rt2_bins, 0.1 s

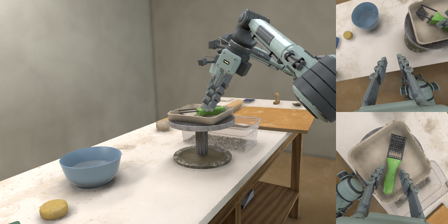R 675 -31 208, 27 20 -94, 68 -73 4, 47. L 552 194 263, 50 0 -86, 0 -100 0, 32. Camera 161 960 427, 56 -80 -21, -82 -57 -5

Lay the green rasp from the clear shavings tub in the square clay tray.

0 122 123 138 130 127 124 152 128 128 128 128 128 128 185
